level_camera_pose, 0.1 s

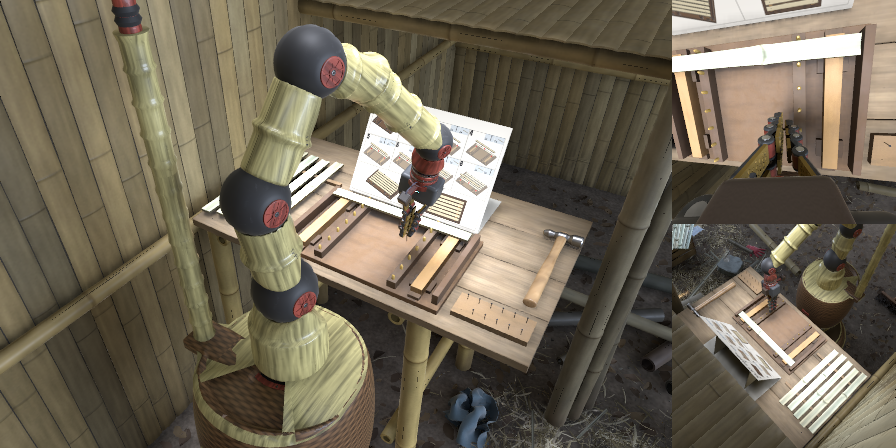R 169 823 1056, -10 98 17, 82 18 -54, 2. Base. Camera 1713, -1 61 80, 100 2 0
R542706514490598517582518446002 B500500500

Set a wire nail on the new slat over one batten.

R535706527490598518582518446000
